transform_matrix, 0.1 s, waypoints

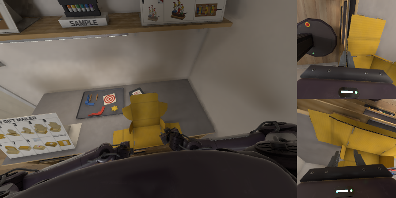R 315 -158 904, 51 2 -86, -28 95 -15, 45. L 247 106 856, 23 0 -97, 97 -1 23, 2. Base. Head -9 54. Camera 125 -11 1587, 57 -9 -81, -15 -99 0
right matrix: -0.811 -0.285 0.511 0.315 -0.321 0.947 0.019 -0.158 -0.490 -0.149 -0.859 0.904; gripper: 0.045
left matrix: 0.007 0.972 0.233 0.247 1.000 -0.007 -0.002 0.106 0.000 0.233 -0.972 0.856; gripper: 0.002
base: 0.000 0.000 0.000
head: -0.150 0.950

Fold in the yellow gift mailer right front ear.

right matrix: -0.734 -0.503 0.456 0.302 -0.543 0.838 0.050 -0.163 -0.407 -0.211 -0.888 0.909
left matrix: 0.007 0.972 0.233 0.248 1.000 -0.007 -0.001 0.106 0.001 0.233 -0.972 0.855; gripper: 0.000
head: -0.155 0.946
